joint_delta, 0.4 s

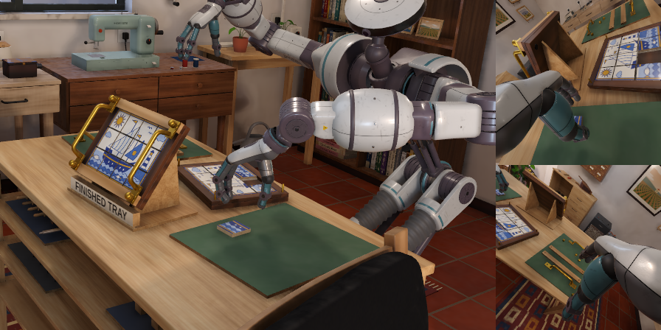R joints 13 91 57 123 95 -84 24, 560 -430 294, 0 0 -100, 98 20 0, 119, tips 21 -14 152, 30 130 154, 6 130 155. L joints 141 60 -107 96 111 -50 -24, 799 281 76, 1 0 -100, -60 80 0, 68, tips 21 -14 153, 30 -102 155, 6 -102 155. Torso joints 287. Base. Camera 1640 1587 693, -51 -79 -32, -85 52 8

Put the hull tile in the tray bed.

R505504505496506496500500t500500500i500500500m500500500 L473460533389637401235501t500500500i500500500m500500500 T493 B500500500
